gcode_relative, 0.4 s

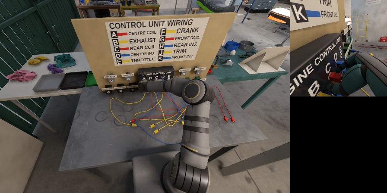R 639 -24 138, 78 -2 -62, -3 -100 0, 19, tips 12 18 105, 13 61 106, 6 37 62. Base. Head -8 49. Camera 17 148 707, 65 -9 -75, -14 -99 0

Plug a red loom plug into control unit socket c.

G91 G1 X-0.8 Y-1.9 Z-0.7 A0.2 B-3.1 C-1.2 S11.5
M100 (thumb) -0.1 5.9 0.4
M100 (index) 0.2 -7.2 -0.2
M100 (middle) -1.0 -0.4 0.6
